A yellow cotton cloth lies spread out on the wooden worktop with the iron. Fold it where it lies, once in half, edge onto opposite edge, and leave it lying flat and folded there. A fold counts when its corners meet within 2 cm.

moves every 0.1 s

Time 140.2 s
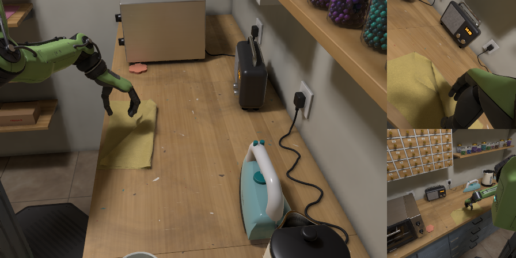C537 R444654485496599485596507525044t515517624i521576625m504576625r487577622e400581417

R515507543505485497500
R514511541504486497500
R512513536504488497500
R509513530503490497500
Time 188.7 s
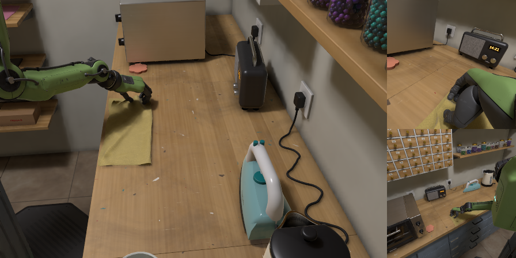C537 R448670526500593536594487532026t516530623i521568625m504572624r488570622e383607443

R500502500500500500500m500500501
Rt500494500
Rt500493501r499500500
Rt499493501r500499500
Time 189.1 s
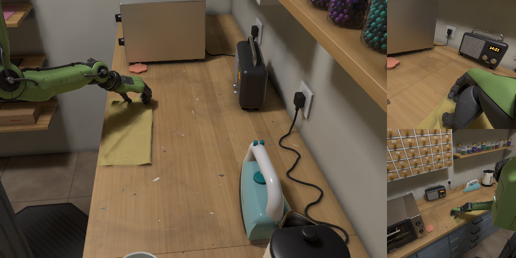C537 R448670526501593537594487532032t516525624i521572625m504572625r488574622e383607443

R500500500500500500500t499493501
Rt499493501
Rt499493501
hold
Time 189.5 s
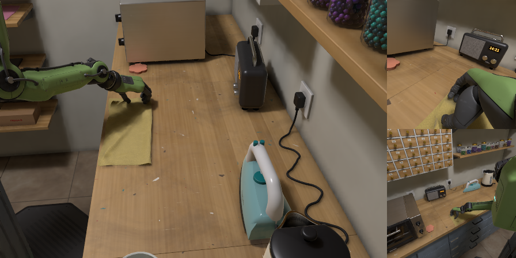C537 R447670526501593537594487532035t516522624i521572625m504572625r488573621e383607442

hold
hold
R500500500499500500500t498496500
R499494499497498499500
R497487498494496498500
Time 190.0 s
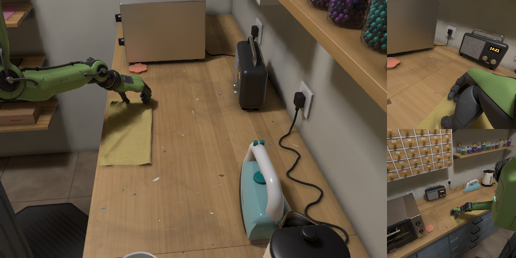C537 R447669525501594535593487534039t514518625i521572625m504572625r488573621e383606442

R494485495492496498500t500502500
R490488492490496499500t501504500
R485493489489496501500
R481497486488497502500
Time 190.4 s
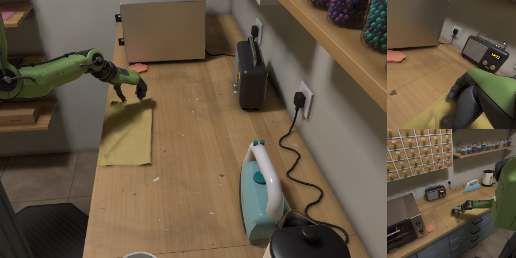C537 R443664522500598522591491541037t514520625i521572625m504572625r488573621e383605439

R479499485487498504500
R480500485487498504500
R482502488489498504500
R485504490490499504500
